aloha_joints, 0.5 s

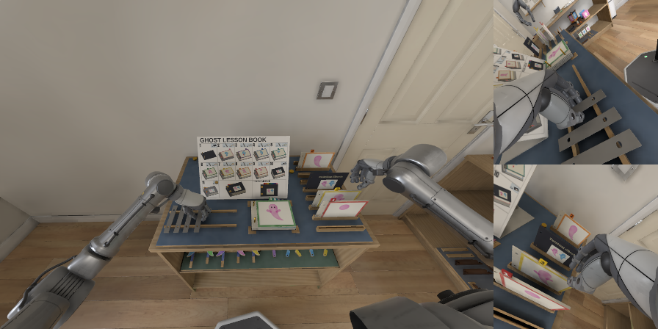R joints -13 64 13 128 48 -74 36, 476 -538 977, 0 0 -100, 98 -19 0, 18, tips 16 34 134, 25 67 135, 6 68 135, -11 68 132. L joints 32 31 -34 102 75 -84 -51, 553 106 823, 0 0 -100, 19 98 0, 17, tips 16 -35 134, 25 -68 135, 7 -68 135, -11 -44 66. Torso joints 759. Base. Head -12 41. Camera 136 -19 1465, 73 -15 -66, -20 -98 0
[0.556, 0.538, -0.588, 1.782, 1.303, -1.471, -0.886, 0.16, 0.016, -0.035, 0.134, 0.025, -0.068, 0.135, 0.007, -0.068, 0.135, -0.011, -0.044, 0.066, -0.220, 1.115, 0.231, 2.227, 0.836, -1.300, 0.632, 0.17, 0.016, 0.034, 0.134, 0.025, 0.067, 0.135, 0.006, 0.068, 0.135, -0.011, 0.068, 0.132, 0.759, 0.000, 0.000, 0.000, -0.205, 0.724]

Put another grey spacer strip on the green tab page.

[0.568, 0.545, -0.579, 1.807, 1.314, -1.486, -0.860, 0.02, 0.016, -0.042, 0.132, 0.025, -0.063, 0.134, 0.007, -0.064, 0.134, -0.011, -0.045, 0.061, -0.220, 1.115, 0.231, 2.227, 0.836, -1.300, 0.632, 0.17, 0.015, 0.034, 0.134, 0.025, 0.067, 0.135, 0.006, 0.068, 0.135, -0.011, 0.069, 0.132, 0.759, 0.000, 0.000, 0.000, -0.205, 0.724]
